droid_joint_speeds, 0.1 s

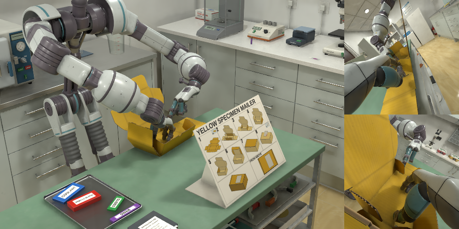R joints 112 30 -129 90 -32 42 104, 620 -36 904, -16 -1 -99, -16 99 2, 73, tips 22 12 153, 30 105 155, 7 105 153. L joints 29 54 -28 114 94 -52 -55, 550 176 914, 15 -31 -94, -22 91 -34, 0, tips 45 -96 117, 40 -137 150, 7 -50 80. Torso joints 529. Base. Camera 1962 -1328 1905, -63 65 -42, 72 69 -2

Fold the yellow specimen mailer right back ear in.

[0.00, 0.00, 0.00, 0.00, 0.00, 0.00, 0.00, 0.38, 0.000, 0.000, 0.000, 0.000, 0.000, 0.000, 0.000, 0.000, 0.000, 0.04, -0.03, -0.07, 0.06, -0.14, -0.01, 0.16, 1.00, 0.000, 0.000, 0.000, -0.002, -0.011, -0.004, 0.000, 0.000, 0.000, 0.000, 0.000, 0.000, 0.00]
